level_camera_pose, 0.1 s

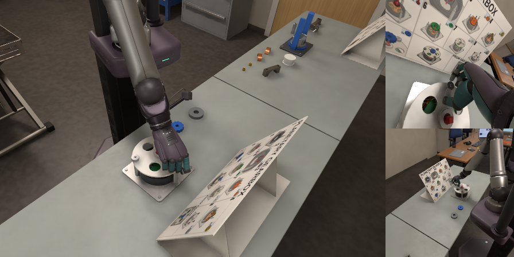R -5 652 486, 0 100 0, 56 0 -83, 13, tips 17 28 107, 18 66 108, 6 45 69, -10 42 61, -22 41 56. Base. Camera 1518, 5 71 70, 100 -7 0
R499663371500600500556500417013t500500500i500500500m500500500r500500500l500500500 B500500500

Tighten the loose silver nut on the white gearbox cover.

R499663371500600500556500417012t490501500i509499500l501500499
